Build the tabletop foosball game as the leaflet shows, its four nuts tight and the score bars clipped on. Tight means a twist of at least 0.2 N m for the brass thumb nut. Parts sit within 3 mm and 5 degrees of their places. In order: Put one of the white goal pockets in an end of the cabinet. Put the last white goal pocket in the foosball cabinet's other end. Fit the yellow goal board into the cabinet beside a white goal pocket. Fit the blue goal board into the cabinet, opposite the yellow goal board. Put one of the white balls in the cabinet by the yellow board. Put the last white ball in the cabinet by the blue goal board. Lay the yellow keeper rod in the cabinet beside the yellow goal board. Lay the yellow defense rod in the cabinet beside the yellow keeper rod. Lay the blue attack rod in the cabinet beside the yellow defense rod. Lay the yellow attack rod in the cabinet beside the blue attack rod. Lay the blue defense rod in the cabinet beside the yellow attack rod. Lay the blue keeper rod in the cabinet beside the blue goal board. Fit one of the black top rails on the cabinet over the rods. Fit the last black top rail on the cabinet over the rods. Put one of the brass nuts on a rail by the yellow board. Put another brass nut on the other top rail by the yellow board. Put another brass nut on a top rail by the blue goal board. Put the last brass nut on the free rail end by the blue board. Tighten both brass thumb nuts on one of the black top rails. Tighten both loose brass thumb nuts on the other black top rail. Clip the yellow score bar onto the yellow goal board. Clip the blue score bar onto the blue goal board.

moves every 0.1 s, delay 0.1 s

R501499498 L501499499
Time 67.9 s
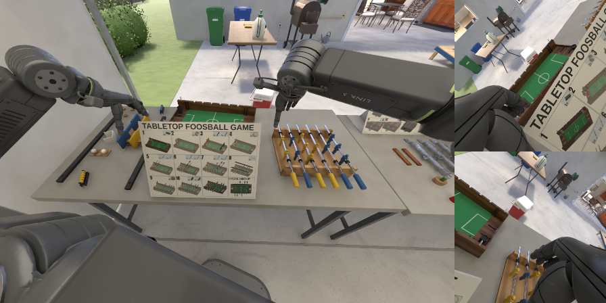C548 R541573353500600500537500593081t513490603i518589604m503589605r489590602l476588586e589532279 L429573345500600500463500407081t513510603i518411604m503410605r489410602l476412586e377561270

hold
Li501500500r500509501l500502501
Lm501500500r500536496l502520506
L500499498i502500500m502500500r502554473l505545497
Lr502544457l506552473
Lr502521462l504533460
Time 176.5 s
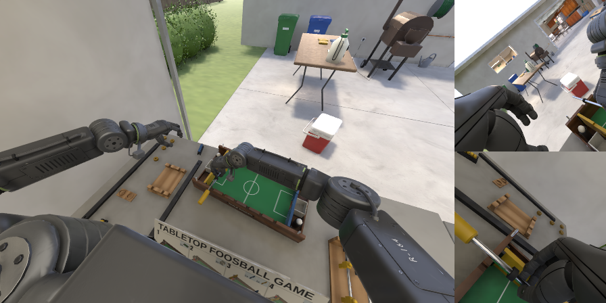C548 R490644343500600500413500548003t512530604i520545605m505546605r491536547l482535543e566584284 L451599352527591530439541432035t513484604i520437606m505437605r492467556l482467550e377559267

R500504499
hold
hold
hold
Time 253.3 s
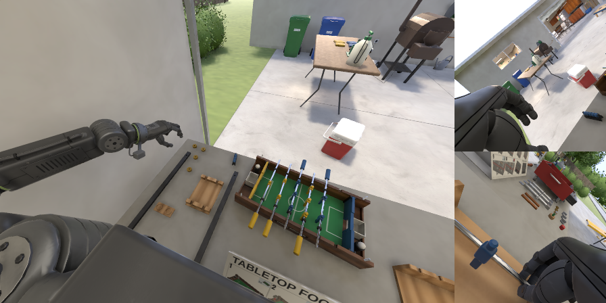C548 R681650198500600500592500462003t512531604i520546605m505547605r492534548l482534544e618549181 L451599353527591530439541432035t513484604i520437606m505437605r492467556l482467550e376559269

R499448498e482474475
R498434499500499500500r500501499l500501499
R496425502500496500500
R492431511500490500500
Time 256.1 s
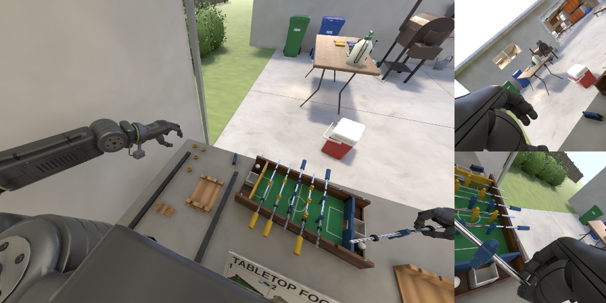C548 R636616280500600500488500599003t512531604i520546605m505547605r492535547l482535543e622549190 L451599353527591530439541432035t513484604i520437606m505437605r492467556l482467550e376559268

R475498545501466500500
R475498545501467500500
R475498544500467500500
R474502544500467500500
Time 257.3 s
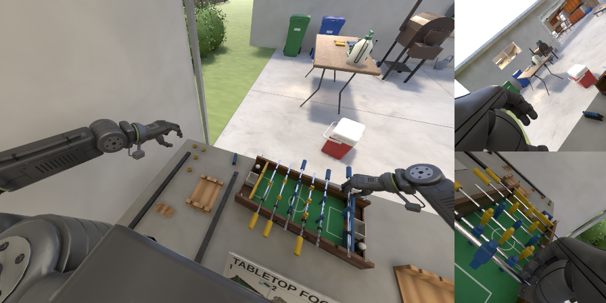C548 R617640316499600500413499550003t512531604i520546605m505547605r492535547l482535543e618581237 L451599352527591530439541432035t513484604i520437606m505437605r492467556l482467550e376559268

R501520498
hold
R500502498
hold
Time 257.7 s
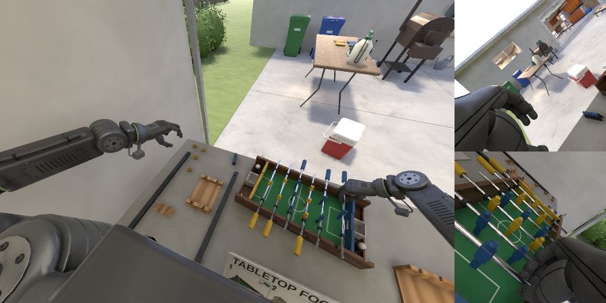C548 R617647316500600500414499550003t512531604i520546605m505547605r492535547l482535543e616584239 L451599352527591530439541432035t513484604i520437606m505437605r492467556l482467550e376559268

hold
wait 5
R499500499501500499500
R498501499502501498500
R498501499503501498500
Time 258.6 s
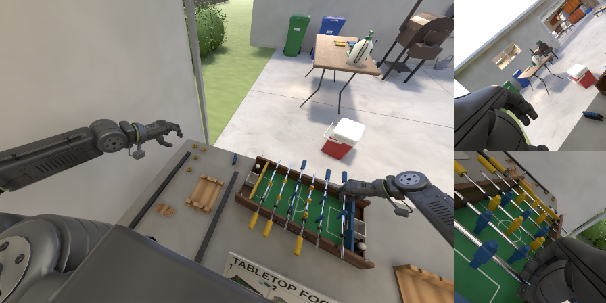C548 R617647316500600501414500551003t512531604i520546605m505547605r492535547l482535543e616585239 L451599352527591530439541432035t513484604i520437606m505437605r492467556l482467550e376559268

R498500500504502498500
hold
hold
R499499499
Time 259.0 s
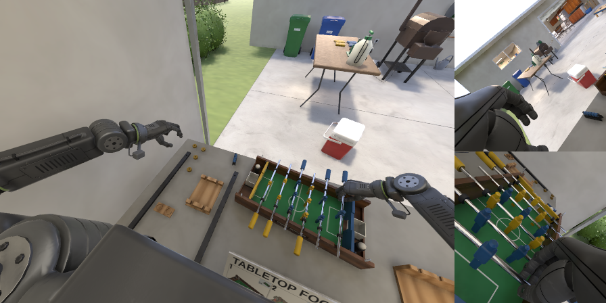C548 R617648316502600504415500552003t512531604i520546605m505547605r492535547l482535543e617585237 L451599352527591530439541432035t513484604i520437606m505437605r492467556l482467550e376559268

hold
hold
hold
R500500499
R500502499501499499500
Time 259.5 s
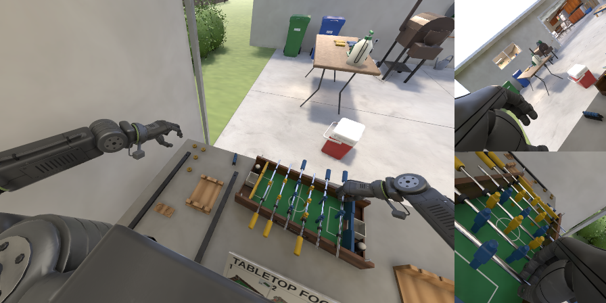C548 R616648316502600504415500552003t512531604i520546605m505547605r492535547l482535543e617585236 L451599352527591530439541432035t513484604i520437606m505437605r492467556l482467550e376559268

R500504499
R500506499
R500506499
R500507499
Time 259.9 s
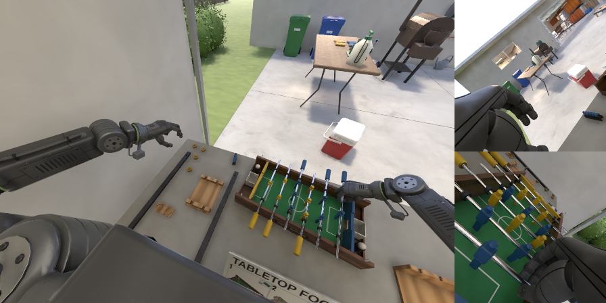C548 R617649316503600505414500552003t512531604i520546605m505547605r492535547l482535543e617585236 L451599352527591530439541432035t513484604i520437606m505437605r492467556l482467550e376559268

R500506499499500500500
R500506499
R500506499498500501500
R500507500
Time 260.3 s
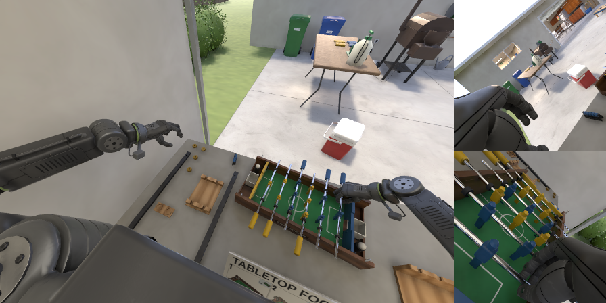C548 R617652316503600504414500552003t512531604i520546605m505547605r492535547l482535543e616586237 L451599352527591530439541432035t513484604i520437606m505437605r492467556l482467550e376559268

R499505500
hold
hold
hold
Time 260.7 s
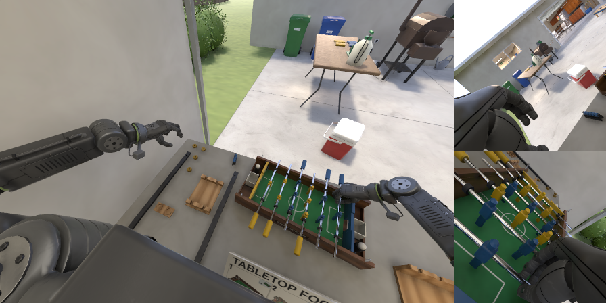C548 R617653316502600503414500551003t512531604i520546605m505547605r492535547l482535543e615587239 L451599352527591530439541432035t513484604i520437606m505437605r492467556l482467550e376559268

R500499499t501509497i499495499m500495498r500501500
Rt500503499i500498499m500498499
R501498499t500499500i500501500m500501500r500499500
R501497499t500499500r500499500
R501494499t500498500i500502500m500502500
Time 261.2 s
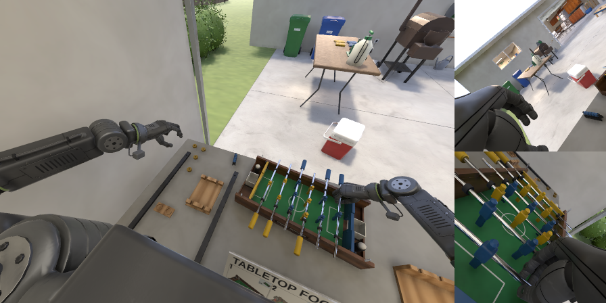C548 R617653316502600503414500551005t512530604i520547605m505548605r492535547l482535543e615587239 L451599352527591530439541432035t513484604i520437606m505437605r492467556l482467550e376559268

R500490499t500498500i500502500m500502500
R500481498499500501500t500495500i500506500m500506500r500500501l500499501
R498471498t500490500i500512500m500511500
R483458497t500487500i500514500m500514500r500499505l500498504
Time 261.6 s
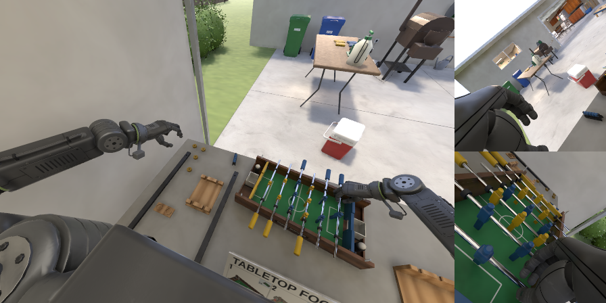C548 R617649316502600503414500552013t512526604i520552605m505552605r492535548l482535543e616586238 L451599352527591530439541432035t513484604i520437606m505437605r492467556l482467550e376559268

R464451496499499501500r500499504
R439464493499498501500l501498503
R422483491499497501500r500500502l501500504e504497490
R411498490499497501500l500501503e500503496
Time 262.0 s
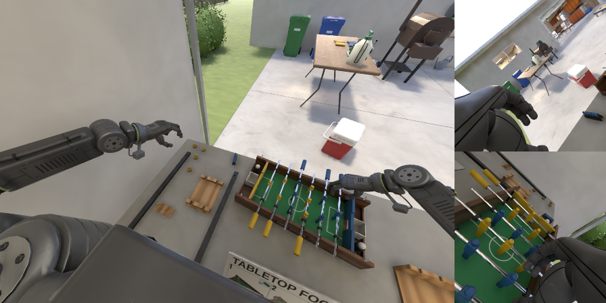C548 R605636315502600502414501551037t512515604i520564605m505564605r492534552l482532547e619582233 L451599352527591530439541432035t513484604i520437606m505437605r492467556l482467550e376559268

R408502490499497502500r500500502l500501502e496507504
R407505491500497502500l500500501e492512512
R406506492500497502500r500500502
R405506492500496501500
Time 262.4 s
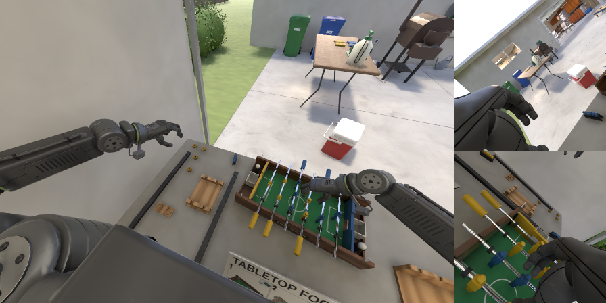C548 R576637313501600501412501548037t512514604i520564605m505565605r492534554l482533550e619583233 L451599353527591530439541432035t513484604i520437606m505437605r492467556l482467550e376559268

R406503491500496501500
R407503490500496501500
R408505489500497501500
R407507489500497501500
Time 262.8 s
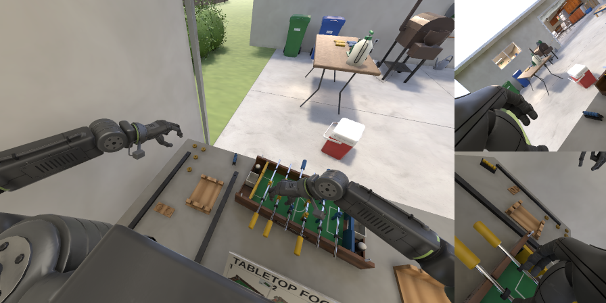C548 R545639311501600500410501544037t512514604i520564605m505565605r492534555l482533550e613589242 L451599352527591530439541432035t513484604i520437606m505437605r492467556l482467550e376559268

R407509489500497501500
R409507489500497501500
R413506490501497501500
R422505491501497501500
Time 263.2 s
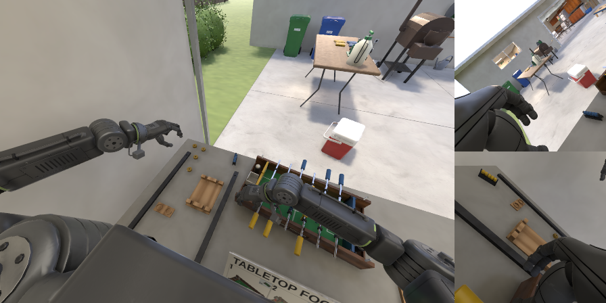C548 R515642308501600499409501541037t512514604i520564605m505565605r492534555l482533550e599599254 L451599352527591530439541432035t513484604i520437606m505437605r492467556l482467550e377559268

R432505493
R445504494500498501500
R458504494
R474502495
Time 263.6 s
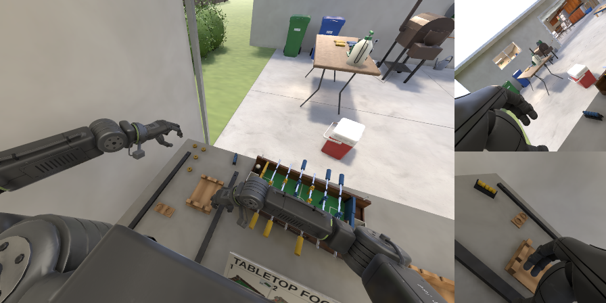C548 R494643306500600500408500539037t512514604i520564605m505565605r492534555l482533550e582605263 L451599352527591530439541432035t513484604i520437606m505437605r492467556l482467550e377559268

hold
hold
hold
hold
hold
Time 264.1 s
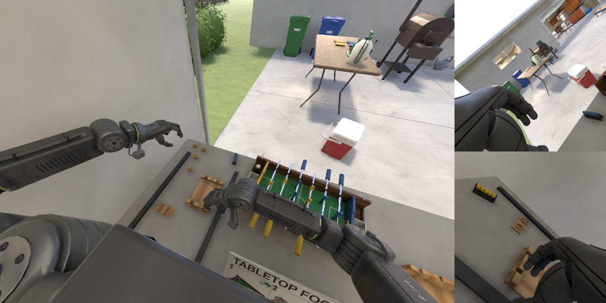C548 R489644305500600500408500538037t512514604i520564605m505565605r492534555l482533550e577606265 L451599352527591530439541432035t513484604i520437606m505437605r492467556l482467550e377559268

Re504489508
Re509475519
Re512461528
Re511454532
